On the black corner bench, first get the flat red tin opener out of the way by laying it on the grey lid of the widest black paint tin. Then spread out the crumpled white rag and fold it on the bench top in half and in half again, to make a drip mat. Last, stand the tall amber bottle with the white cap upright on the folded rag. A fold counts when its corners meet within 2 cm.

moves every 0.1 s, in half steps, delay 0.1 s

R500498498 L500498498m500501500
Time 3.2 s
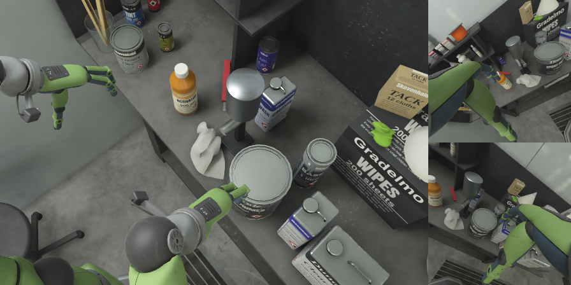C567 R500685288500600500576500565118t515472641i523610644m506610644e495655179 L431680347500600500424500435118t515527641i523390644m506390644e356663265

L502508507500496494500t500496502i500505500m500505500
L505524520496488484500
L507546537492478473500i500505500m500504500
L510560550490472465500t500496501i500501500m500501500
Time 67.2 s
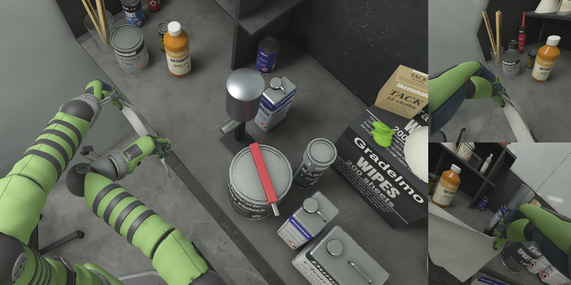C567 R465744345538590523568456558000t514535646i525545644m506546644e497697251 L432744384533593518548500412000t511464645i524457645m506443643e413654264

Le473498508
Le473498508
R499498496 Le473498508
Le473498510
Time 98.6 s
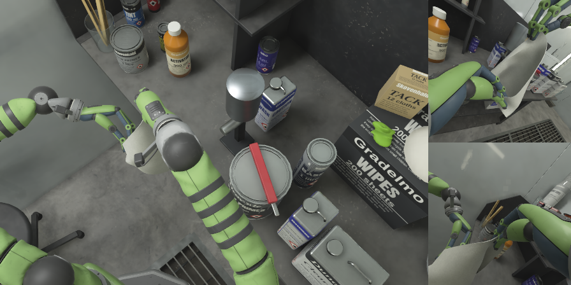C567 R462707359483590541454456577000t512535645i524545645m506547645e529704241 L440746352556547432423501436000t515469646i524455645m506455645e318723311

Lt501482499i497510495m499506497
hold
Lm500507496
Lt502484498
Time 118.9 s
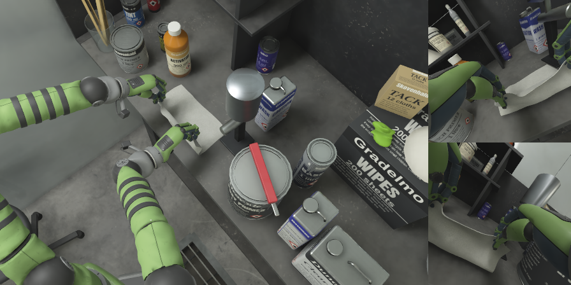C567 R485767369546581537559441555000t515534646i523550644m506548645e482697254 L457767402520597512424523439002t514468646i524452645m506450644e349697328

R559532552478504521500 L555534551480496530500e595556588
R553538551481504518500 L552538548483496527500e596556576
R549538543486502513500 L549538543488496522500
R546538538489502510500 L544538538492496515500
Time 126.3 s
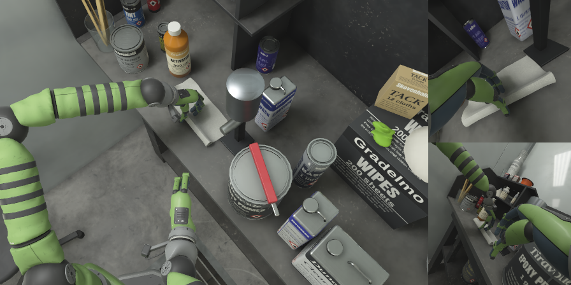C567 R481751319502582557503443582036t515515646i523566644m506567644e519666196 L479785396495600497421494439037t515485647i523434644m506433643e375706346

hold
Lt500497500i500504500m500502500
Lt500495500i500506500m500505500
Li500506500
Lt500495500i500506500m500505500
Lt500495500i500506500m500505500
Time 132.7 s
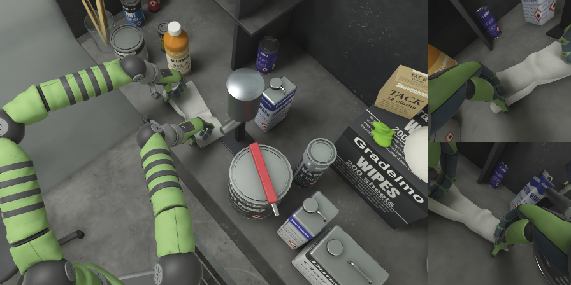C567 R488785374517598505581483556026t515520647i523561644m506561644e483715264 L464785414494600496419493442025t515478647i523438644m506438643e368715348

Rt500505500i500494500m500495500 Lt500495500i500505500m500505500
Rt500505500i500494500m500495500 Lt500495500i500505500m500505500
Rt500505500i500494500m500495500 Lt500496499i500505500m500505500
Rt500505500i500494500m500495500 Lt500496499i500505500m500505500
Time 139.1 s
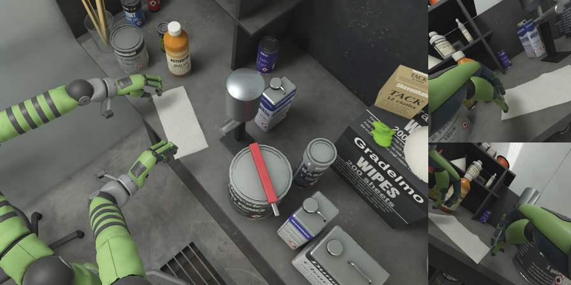C567 R467768351550571550545430555024t515522647i523561643m506561643e467685245 L452774409539590518422543454022t515477647i523440643m506440643e333730333

R541444403487436511500 L564500508469470548500
R545448402487438511500 L556504506475474543500
R552448402487444511500 L545506503482480532500
R553454410489454510500 L529510499489488520500
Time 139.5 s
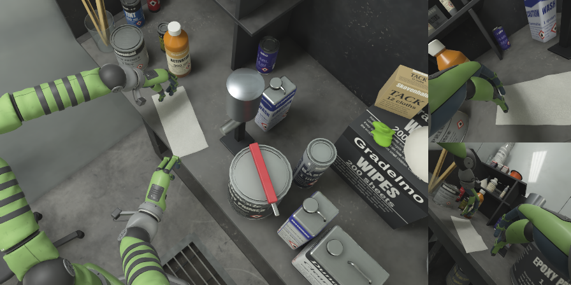C567 R473758334523578559522437574024t515522647i523561643m506561643e489666220 L462775410508600504424508435022t515477647i523440643m506440643e357709341

R548462423492462508500e591482385 L521512499493492513500
R536474447495474505500e569496421 L513508497496496507500
R521486472e541502459 L507504498
hold
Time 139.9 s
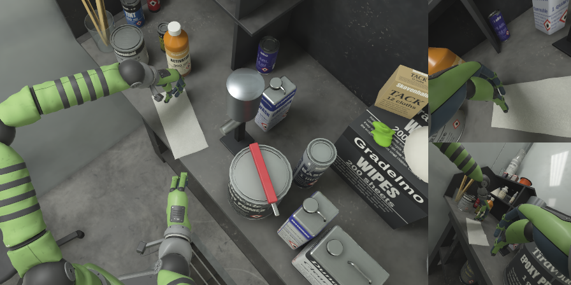C567 R481751319504581558505442581024t515522647i523561643m506561643e506661197 L466778410497600497429496430022t515477647i523440643m506440643e367708344

hold
hold
L501496496
hold
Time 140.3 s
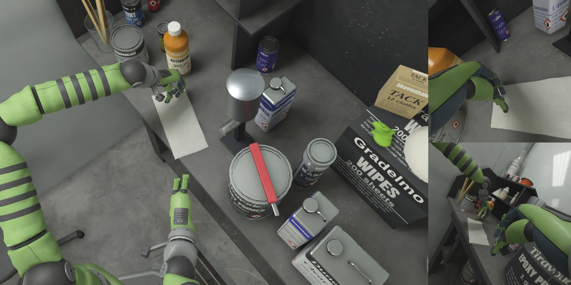C567 R481751319502582558503442582024t515522647i523561643m506561643e508661195 L466778410497600497429496430022t515477647i523440643m506440643e367708345

L501500496
L500514498
L499528498
L499538498
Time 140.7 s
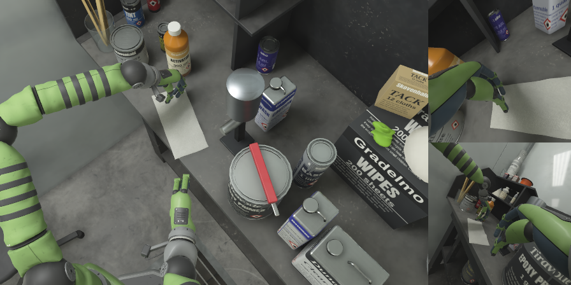C567 R481751319502582558503442582024t515522647i523561643m506561643e508661195 L466779410497600497429496430022t515477647i523440643m506440643e368708345

L499536496
L501524496
hold
L501498496500500500500
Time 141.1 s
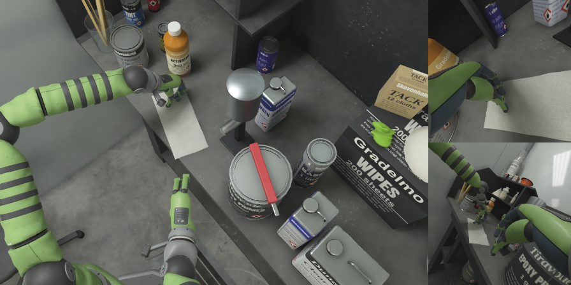C567 R481751319502582558503442582024t515522647i523561643m506561643e508661196 L466786410497600497429496430022t515477647i523440643m506440643e367711346

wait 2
L499498498
L499500498
L499502498
L500502498
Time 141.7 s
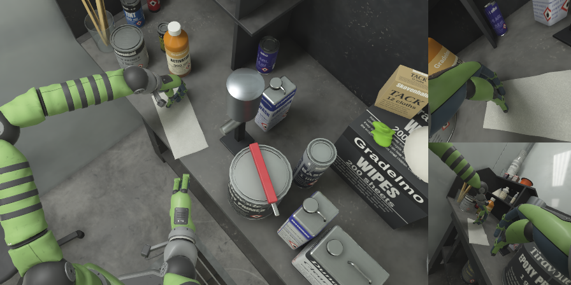C567 R481751319502582558503442582024t515522647i523561643m506561643e508661195 L466786410497600497429496430022t515477647i523440643m506440643e368711346

L500502498
L506504500500504500500
L514502503500512500500
R500498498 L526502511500522500500i500500501
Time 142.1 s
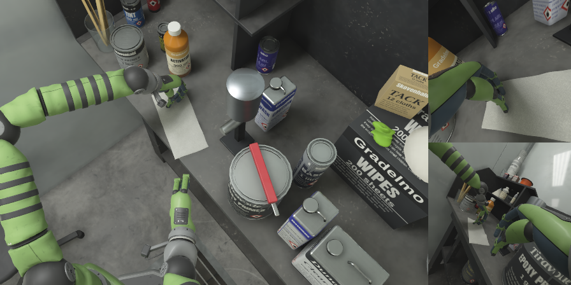C567 R481751319502582558503442582024t515522647i523561643m506561643e508661196 L466787410497600497428496431022t515478647i523441643m506440643e368711347

L537502516500530500500
L545502518500534500500
L548504516500536500500
L550504513502536500500
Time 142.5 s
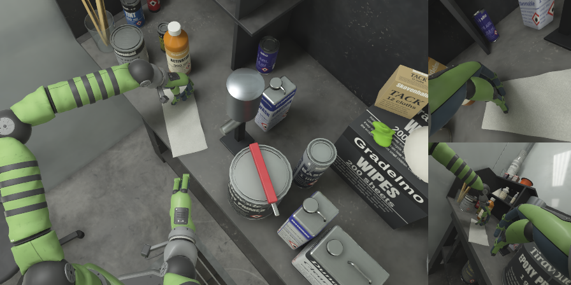C567 R481751319502582558503442582024t515522647i523561643m506561643e508661196 L472787413496600497417495444022t515478647i523442644m506440643e372719351

L549504508502536500500i500498501
L542504504500530498500
L531504500500524498500t501498500i500497501
hold
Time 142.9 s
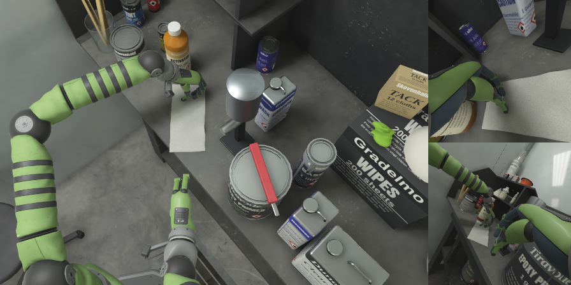C567 R482751319502582558503442582024t515522647i523561643m506561643e508661196 L482787415496600498406496465022t515478647i523442644m506440643e381729357

L507504496i501497501
Li501497501
Li501497501
Lt500498500
L501496496i501497501
L500484492500498500500
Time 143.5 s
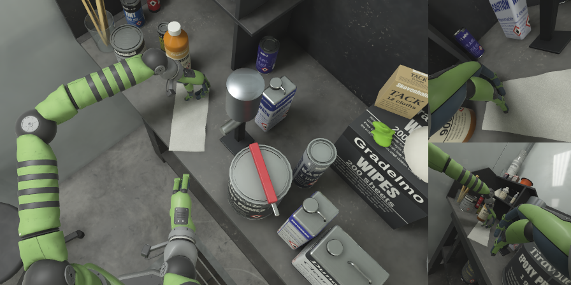C567 R481751319502582558503442582024t515522647i523561643m506561643e508661196 L483787415496600499405496469022t515478647i523441644m506440643e382730357

L500470484500494500500t501498500i500497500
L498458458500484500500i500499500
L495454429500474500500t500501500i499501499
L493464403500466500500i500502499
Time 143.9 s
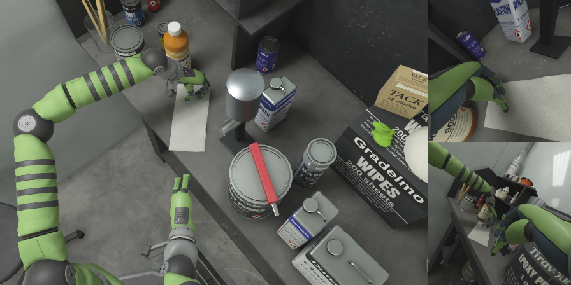C567 R482751319502582558503442582024t515522647i523561643m506561643e508661195 L483783412496600498407496465022t515476647i524438644m506440643e380726355

L492480391500462500500
L493496389500460500500i500501500
L493506397500462500500
L493522420498474500500
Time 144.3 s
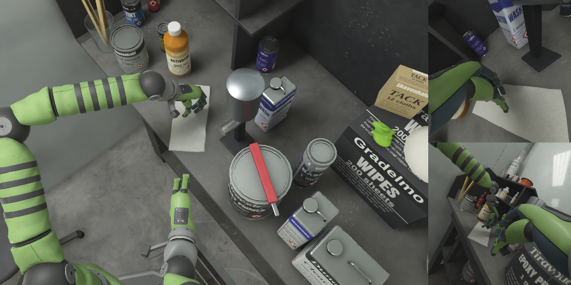C567 R481751319502582558503442582024t515522647i523561643m506561643e508661195 L481778391496600498419496441022t515477647i523440644m506440643e374702344

L496534443498484500500
L498540467
L500532475500496500500
L500518485
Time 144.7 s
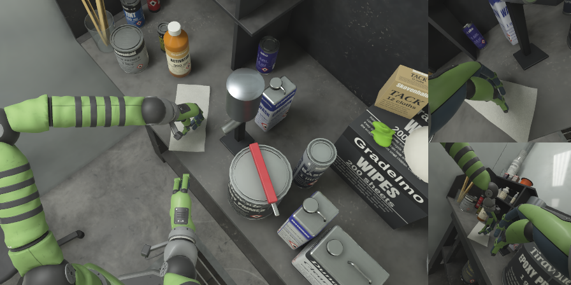C567 R481751319502582558503442582024t515522647i523561643m506561643e508661196 L481784382497600497426496433022t515477647i523440644m506440643e374699342

hold
L499500496
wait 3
Lt500501500
hold
L499502498
hold
L495502497500502500500
L488502497500508500500
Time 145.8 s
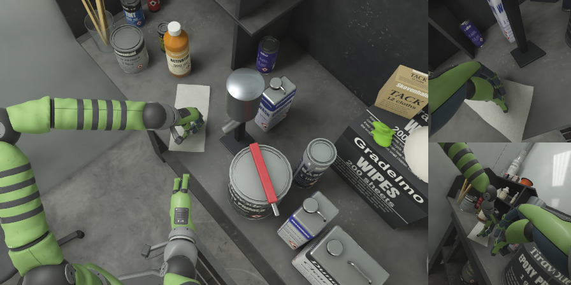C567 R481751319502582558503442582024t515522647i523561643m506561643e508661196 L481786380497600497426496433022t515477647i523440644m506440643e375699342

L475502500500520500500
L462502503500530500500
L455502507500538500500
L452500511500542500500t500502500
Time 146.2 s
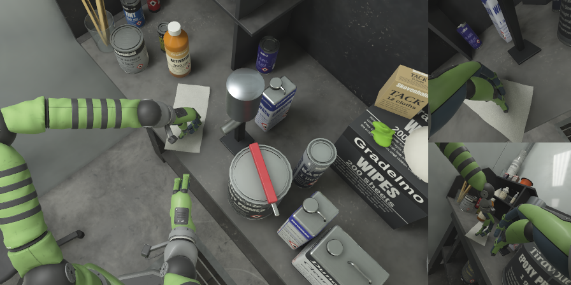C567 R482751319502582558503442582024t515522647i523561643m506561643e508661196 L477786381496600497419496441022t515477647i523440644m506440643e370701342

L451500514500542500500i500501500
L452500519500542500500t499502500
L453500521500542500500t499501500
L457500524500544500500
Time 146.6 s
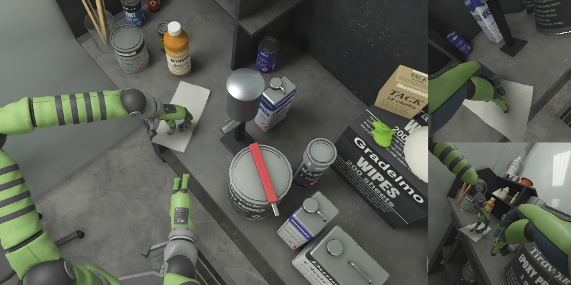C567 R481751319502582558503442582024t515522647i523561643m506561643e508661196 L468786383496600498407496465023t516478647i523441644m506440643e360711343

L458500527500544500500i500499500
L462500530500544500500t499500500
L466500529500538500500
L473502524500532500500
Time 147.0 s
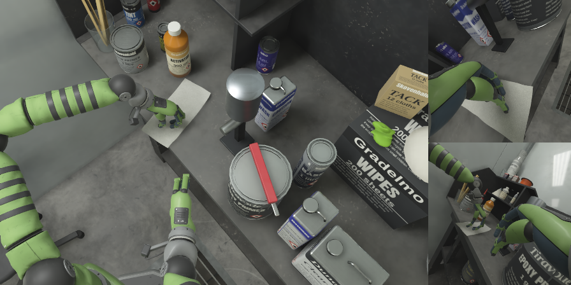C567 R481751319502582558503442582024t515522647i523561643m506561643e508661196 L461786389496600500400496492023t515478647i523441644m506440643e354724346

L482500516500520500500
L492500508500510500500t499500500
hold
hold
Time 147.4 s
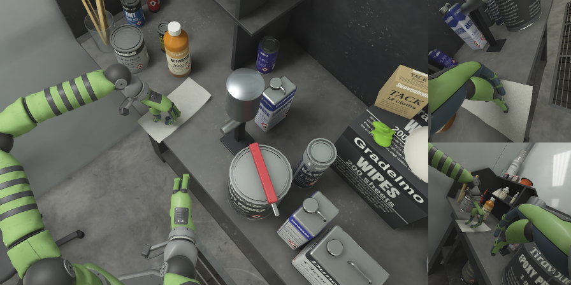C567 R481751319502582558503442582024t515522647i523561643m506561643e508661196 L457786392496600500400496507023t515478647i523440644m506440643e354730348

L499500498
hold
L499490496t499507499i500494500m500494500
L495478495503498497500t499514499i500489500m500489500
L488466489505494487500t500514499
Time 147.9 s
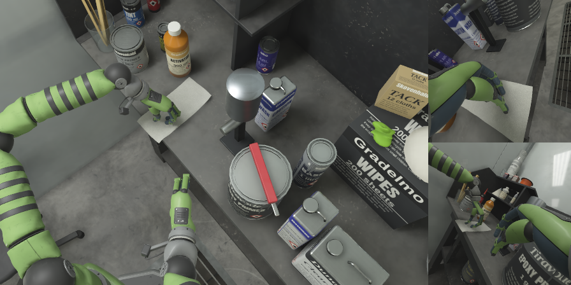C567 R481751319502582558503442582024t515522647i523561643m506561643e508661196 L457786392496600500400496507028t514480647i523437644m506437643e354730347

L480460483509486473500t501507499
L473464477512480460500t501501500
L470474472515474450500
L469484469516472446500
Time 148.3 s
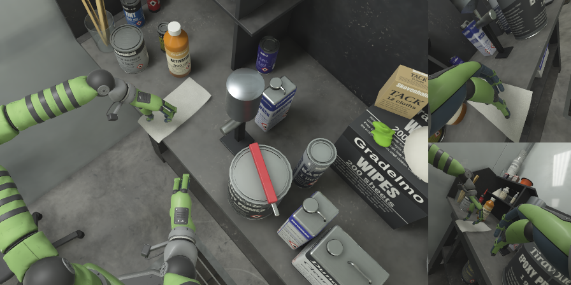C567 R481751319502582558503442582024t515522647i523561643m506561643e508661195 L454779389518598508402519495045t515489646i523430644m506429643e338732337

L469492467516472444500
L467500467517472442500e405576410
L468510465517470442500e414570406
L468516465518470445500e430546410
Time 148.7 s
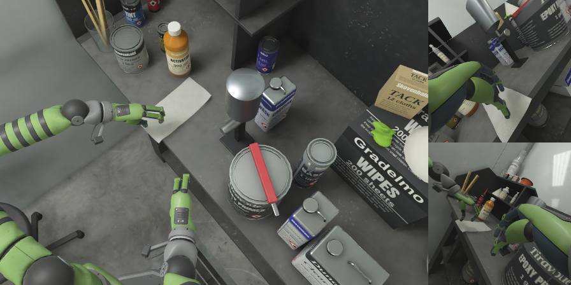C567 R481751319502582558503442582024t515522647i523561643m506561643e508661195 L450778385545586522415549483045t515489646i523429644m506429643e323740325

L471522466517474449500e451508426
L473528466515476448500e467504444
L472540470515474448500e470554453
L474548473515474448500e479598462
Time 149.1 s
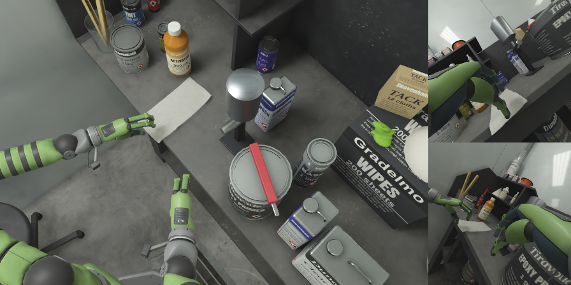C567 R482751319502582558503442582024t515522647i523561643m506561643e508661196 L445782380568560542444579476045t515489646i523429644m506429643e311746308

L479554478513476458500e486604474
L486550482510484469500e497578487
L495532488506492483500e501544496
Le502520500
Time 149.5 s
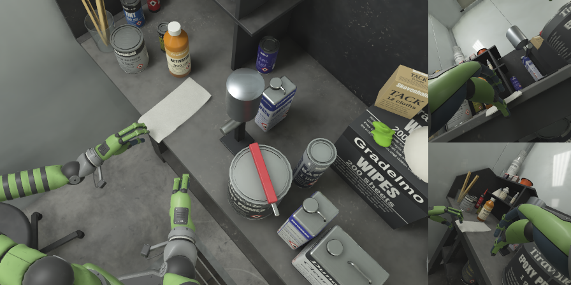C567 R481750319502582558503442582024t515522647i523561643m506561643e508661196 L442790377573542553466591476045t515489646i523429644m506429643e309760305

hold
hold
hold
L509500506e509484521
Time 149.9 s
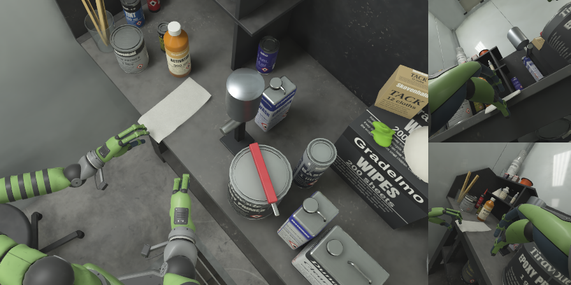C567 R481751319502582558503442582024t515522647i523561643m506561643e508662195 L442790377574540554467591477045t515489646i523429644m506429643e310763305

L519502515e520466544
L530502522e532460562
L533500525e534460562
L532498522e532470553
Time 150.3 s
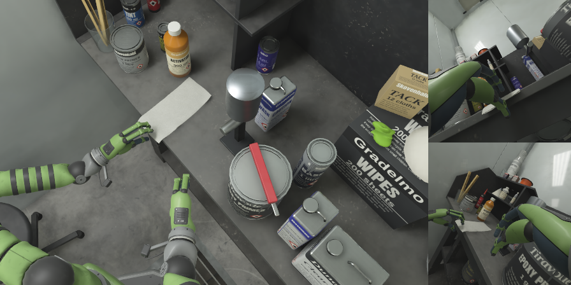C567 R481751319502582558503442582024t515522647i523561643m506561643e508662196 L447791381574540554467591477045t515489646i523429644m506429643e315757314

L525496517e529476542
L515498508e515488522
Le506490510
hold
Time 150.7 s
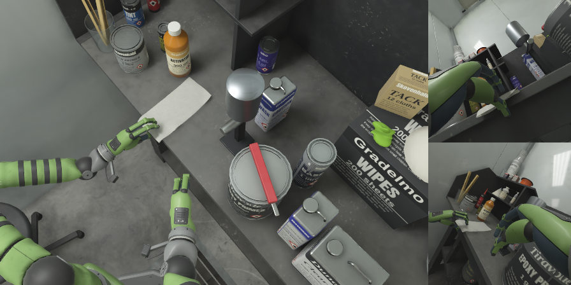C567 R481751319502582558503442582024t515522647i523561643m506561643e508662196 L450791384574540554467591477045t515489646i523429644m506429643e318754320

hold
hold
L499496496t500497500i500502500m500502500
L497496495t500495500i500505500m500505500
L496496493t500495500
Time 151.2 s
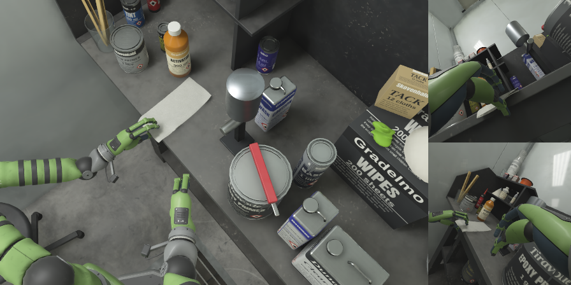C567 R481751319502582558503442582024t515522647i523561643m506561643e508661196 L450791384574541554467591477042t515487646i523431644m506430643e318753320

L496496493t500495500i500505500m500505500
L496494493t500495500i500505500m500505500
L496494493t500495500i500505500
L496496493t500495500i500505500m500505500
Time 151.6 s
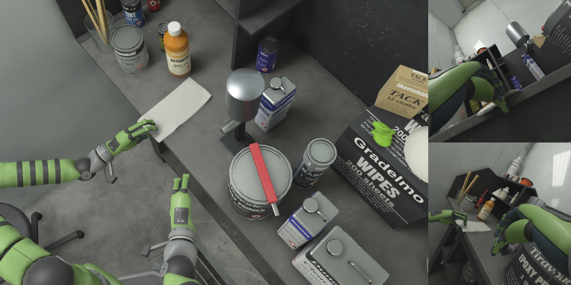C567 R481751319502582558503442582024t515522647i523561643m506561643e508661196 L449790383574541554467591477028t515480647i523437644m506437643e318752319

L498498493t500495500i500505500m500505500
Lt500495500i500505500m500505500
L499498496t500495500i500505500m500505500
Lt500495499i500505500m500505500
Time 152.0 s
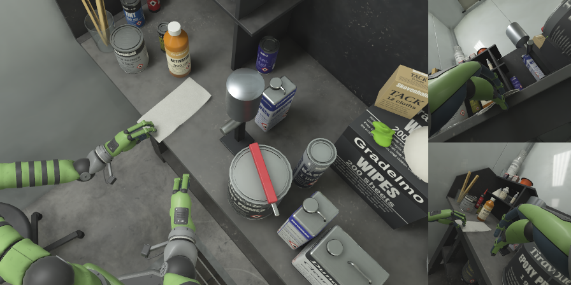C567 R481751319502582558503442582024t515522647i523561643m506561643e508661196 L449790382574541554467591477016t515474647i523444644m506443643e317752318

Li500505500m500505500
Lt500495500i500506500m500505500
Lt499495500i499507500m500505500
Li499502499m500506499
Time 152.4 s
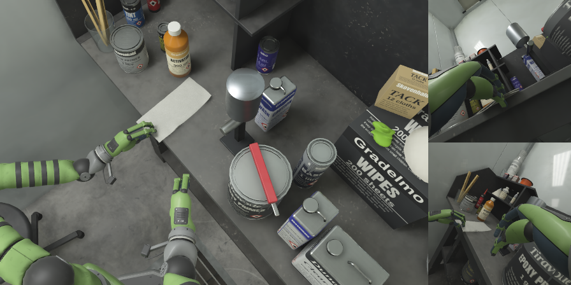C567 R481751319502582558503442582024t515522647i523561643m506561643e508661196 L449790382574540554467592477008t515470646i524447645m506447644e317752318

L500500498m500502499
Lt500496500i499508497m500503498
Lt501490499i498511496m500505497
Lt501486499i497514495m500507497
Li497513495
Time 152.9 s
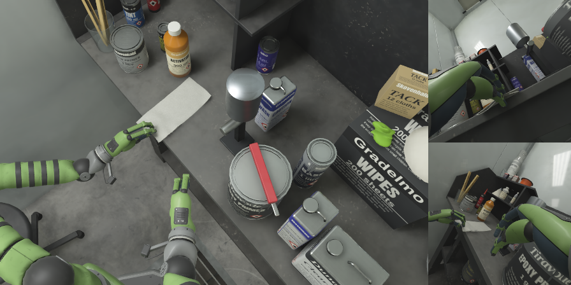C567 R481751319502582558503442582024t515522647i523561643m506561643e508661196 L449790382574540554467592477004t515467646i524448645m506448644e317752318

Lt501487499i498514495
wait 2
Lm499506498
hold
L500502498t501486498m499506497
L503490503494500509500
L510474509486500515500
L516456517478500521500i496513495
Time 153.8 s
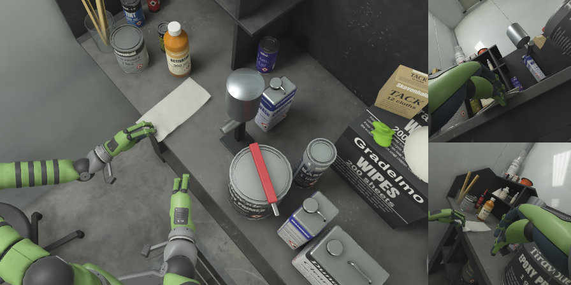C567 R481751319502582558503442582024t515522647i523561643m506561643e508661196 L449789382574541554467591476002t515466646i525449645m506450644e317751318

L523442522475500527500m500507497
L532438527472502528500i497511495
L534442527470502530500
L533448531470500530500
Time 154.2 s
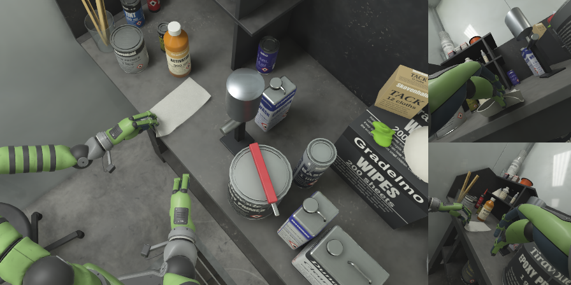C567 R481751319502582558503442582024t515522647i523561643m506561643e508661196 L452781386566560545453580463002t514467646i523451645m506449644e324725321

L535452534472500530500
L538458536472500530500
L540464537470500530500
L542470539470500530500
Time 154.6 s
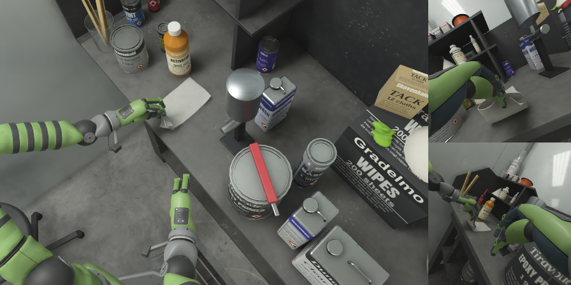C567 R482751319502582558503442582024t515522647i523561643m506561643e508661196 L458774392552579531439560449002t514467646i524451644m506449645e340700322

L543474542470502528500
L545480544470502528500
L546486547472500528500e598476535
L552492548472500530500e597498549
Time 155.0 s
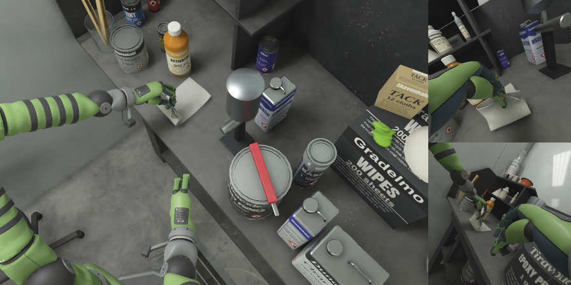C567 R481751319502582558503442582024t515522647i523561643m506561643e508661196 L467771400534593510428533439002t514467646i524451644m506449645e363687328

L555502553472500530500e586532567
L557516560472500530500e584566585
L561528563472500530500e588594594
L561536561474500529500e596610592
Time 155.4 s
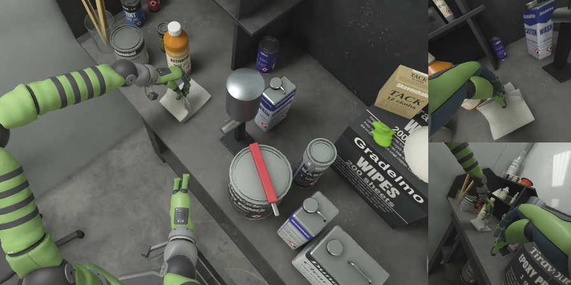C567 R481751319502582558503442582024t515522647i523561643m506561643e508661196 L475772409518598494424510436002t514467646i524451644m506449645e375693338

L558540556477500525500e602614579
L547540545485500517500e582602558
L535536534e555588543
L525530525e530574530
